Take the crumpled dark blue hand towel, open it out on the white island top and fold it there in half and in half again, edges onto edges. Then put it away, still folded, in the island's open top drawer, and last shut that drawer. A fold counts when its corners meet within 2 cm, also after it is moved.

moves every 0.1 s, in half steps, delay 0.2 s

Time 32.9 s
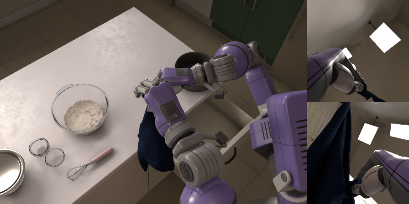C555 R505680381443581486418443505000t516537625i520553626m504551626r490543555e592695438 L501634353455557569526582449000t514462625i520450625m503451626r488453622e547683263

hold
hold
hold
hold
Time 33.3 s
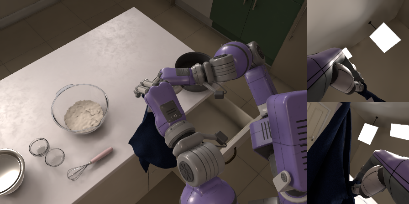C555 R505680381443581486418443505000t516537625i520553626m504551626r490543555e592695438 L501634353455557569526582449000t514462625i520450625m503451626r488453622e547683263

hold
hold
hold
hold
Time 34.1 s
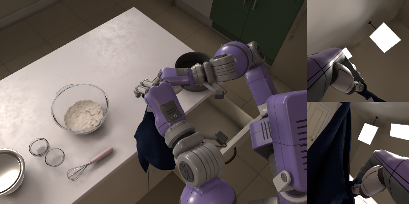C555 R505680381443581486418443505000t516537625i520553626m504551626r490543555e592695438 L501634353455557569526582449000t514462625i520450625m503451626r488453622e547683263

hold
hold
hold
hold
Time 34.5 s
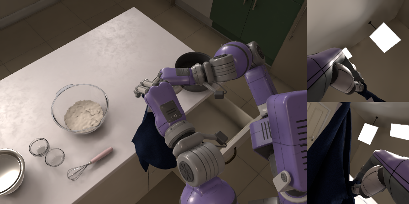C555 R505680381443581486418443505000t516537625i520553626m504551626r490543555e592695438 L501634353455557569526582449000t514462625i520450625m503451626r488453622e547683263

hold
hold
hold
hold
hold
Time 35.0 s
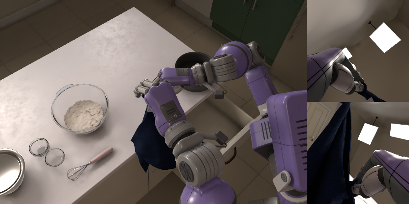C555 R505680381443581486418443505000t516537625i520553626m504551626r490543555e592695438 L501634353455557569526582449000t514462625i520450625m503451626r488453622e547683263

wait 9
Rt501521491i501488495m501493495r500499502
Rt499501497i503505499m502510499r500499505
Rt498484500i504520500m502521500r500497509
Rt497479500i501521500m501520500r500499507
Rt497475501i501521498m501520500r500499505
Rt499487500i500509499m500510500r500499503
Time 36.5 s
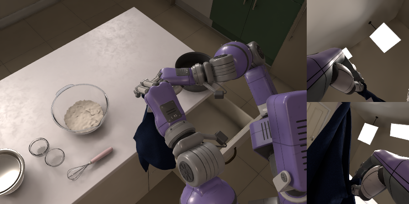C555 R505680381443581486418443505017t517532624i523564626m506564625r490541562e592695438 L501634353455557569526582449000t514462625i520450625m503451626r488453622e547683263

Rt500497500i500503499m500504500r500499502
Rt500502500
Ri500499500
hold
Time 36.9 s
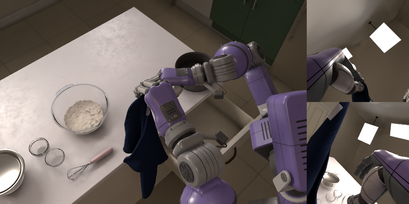C555 R505680381443581486418443505048t515515624i524578625m506577625r490540566e592695438 L500634353455557569526582449000t514462625i520450625m503451626r488453622e547683263

hold
hold
hold
R502500501
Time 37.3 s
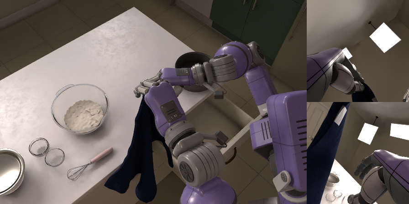C555 R505680381443581486418443505045t515517624i524577625m506577625r490540566e592695438 L501634353455557569526582449000t514462625i520450625m503451626r488453622e547683263

R517496507494500498500
R537492516487500496500
R549494524481502494500
R552502527479502493500
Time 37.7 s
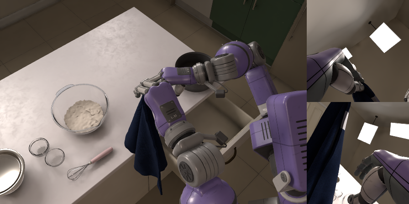C555 R507680382443581484418444506045t515517624i524577625m506577625r490540566e593696438 L500634353455557569526582449000t514462625i520450625m503451626r488453622e547683263

R546514527473502492500
R538522527467504492500
R534528525463506490500
R535534528461506492500
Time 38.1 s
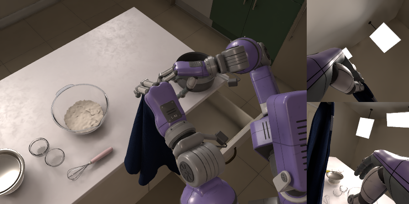C555 R517681387447579471415450517045t515517624i524577625m506577625r490540566e601701443 L501634353455557569526582449000t514462625i520450625m503451626r488453622e547683263

R535538528461506492500
R535540528461504490500
R535540528463504490500
R535540528463504492500
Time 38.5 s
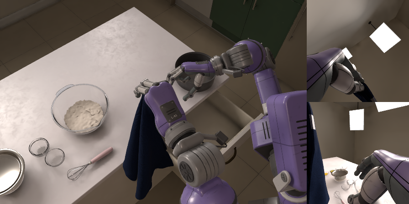C555 R524688392449572452414461533045t515517624i524577625m506577625r490540566e610711447 L501634353455557569526582449000t514462625i520450625m503451626r488453622e547683263

R525528520475504494500
R510512509489502496500
hold
hold
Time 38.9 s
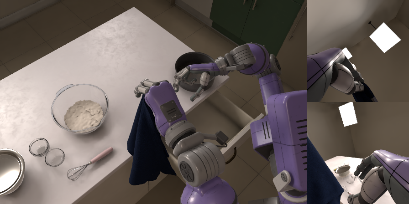C555 R531694396451562439414474543045t515517624i524577625m506577625r490540566e620722448 L501634353455557569526582449000t514462625i520450625m503451626r488453622e547683263

hold
hold
hold
hold
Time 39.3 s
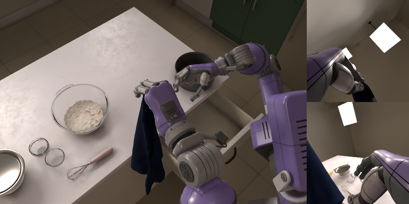C555 R530694396451562439413474543045t515517624i524577625m506577625r490540566e620723448 L501634353455557569526582449000t514462625i520450625m503451626r488453622e547683263

hold
hold
hold
hold
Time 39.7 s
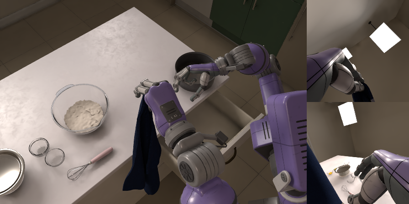C555 R530694396451562439413474543045t515517624i524577625m506577625r490540566e620722448 L501634353455557569526582449000t514462625i520450625m503451626r488453622e547683263

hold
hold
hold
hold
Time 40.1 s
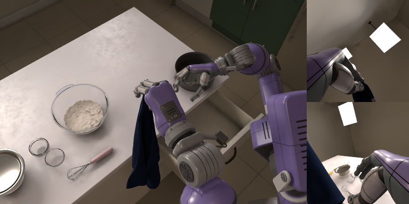C555 R530694396451562439413474543045t515517624i524577625m506577625r490540566e620722448 L501634353455557569526582449000t514462625i520450625m503451626r488453622e547683263

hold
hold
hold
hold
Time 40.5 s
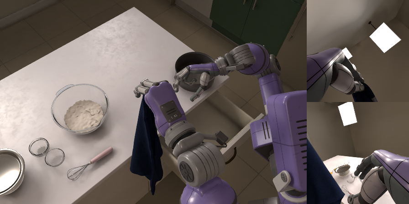C555 R530694396451562439413474543045t515517624i524577625m506577625r490540566e620722448 L501634353455557569526582449000t514462625i520450625m503451626r488453622e547683263

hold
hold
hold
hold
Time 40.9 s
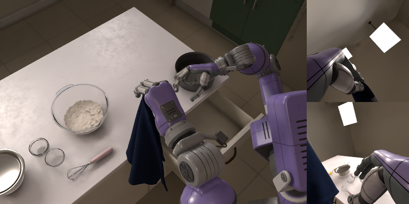C555 R530694396451562439413474543045t515517624i524577625m506577625r490540566e620722448 L501634353455557569526582449000t514462625i520450625m503451626r488453622e547683263

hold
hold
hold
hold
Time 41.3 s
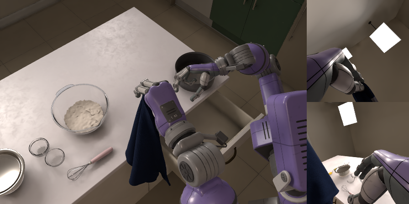C555 R530694396451562439413474543045t515517624i524577625m506577625r490540566e620722448 L501634353455557569526582449000t514462625i520450625m503451626r488453622e547683263

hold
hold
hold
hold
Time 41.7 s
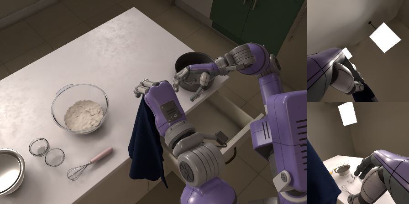C555 R530694396451562439413474543045t515517624i524577625m506577625r490540566e620722448 L501634353455557569526582449000t514462625i520450625m503451626r488453622e547683263

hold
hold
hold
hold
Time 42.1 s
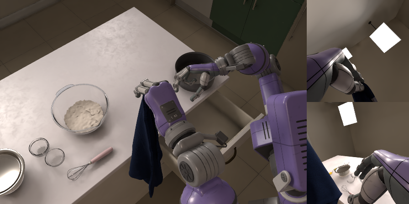C555 R530694396451562439413474543045t515517624i524577625m506577625r490540566e620722448 L501634353455557569526582449000t514462625i520450625m503451626r488453622e547683263

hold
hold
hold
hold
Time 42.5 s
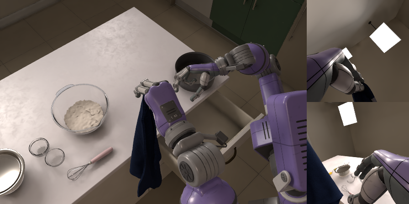C555 R530694396451562439413474543045t515517624i524577625m506577625r490540566e620722448 L501634353455557569526582449000t514462625i520450625m503451626r488453622e547683263

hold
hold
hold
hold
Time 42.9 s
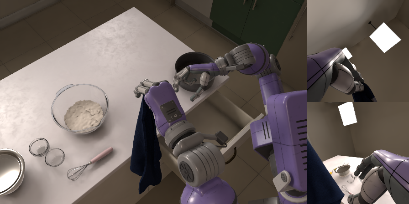C555 R530694396451562439413474543045t515517624i524577625m506577625r490540566e620722448 L501634353455557569526582449000t514462625i520450625m503451626r488453622e547683263

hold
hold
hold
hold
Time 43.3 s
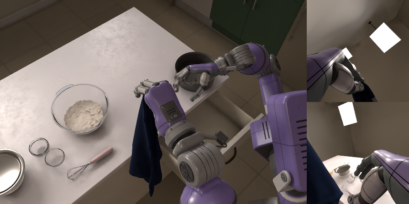C555 R530694396451562439413474543045t515517624i524577625m506577625r490540566e620722448 L501634353455557569526582449000t514462625i520450625m503451626r488453622e547683263

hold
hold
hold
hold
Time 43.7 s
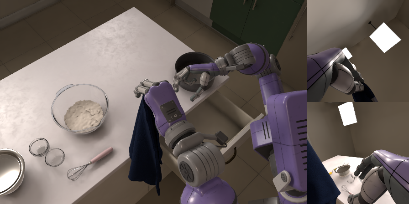C555 R530694396451562439413474543045t515517624i524577625m506577625r490540566e620722448 L501634353455557569526582449000t514462625i520450625m503451626r488453622e547683263

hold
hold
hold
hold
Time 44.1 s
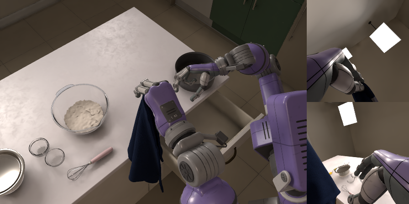C555 R530694396451562439413474543045t515517624i524577625m506577625r490540566e620722448 L501634353455557569526582449000t514462625i520450625m503451626r488453622e547683263

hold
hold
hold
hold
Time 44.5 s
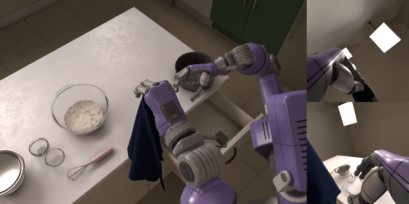C555 R530694396451562439413474543045t515517624i524577625m506577625r490540566e620722448 L501634353455557569526582449000t514462625i520450625m503451626r488453622e547683263

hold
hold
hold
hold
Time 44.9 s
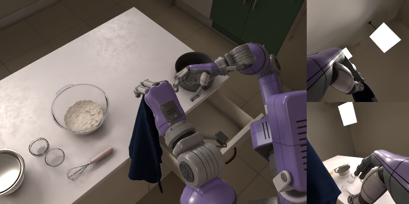C555 R530694396451562439413474543045t515517624i524577625m506577625r490540566e620722448 L501634353455557569526582449000t514462625i520450625m503451626r488453622e547683263

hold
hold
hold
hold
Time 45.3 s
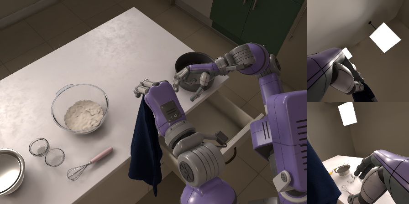C555 R530694396451562439413474543045t515517624i524577625m506577625r490540566e620722448 L501634353455557569526582449000t514462625i520450625m503451626r488453622e547683263

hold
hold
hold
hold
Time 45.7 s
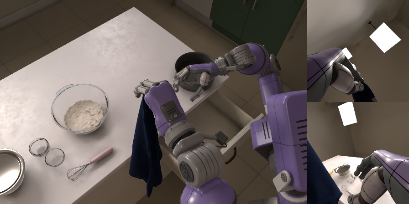C555 R530694396451562439413474543045t515517624i524577625m506577625r490540566e620722448 L501634353455557569526582449000t514462625i520450625m503451626r488453622e547683263

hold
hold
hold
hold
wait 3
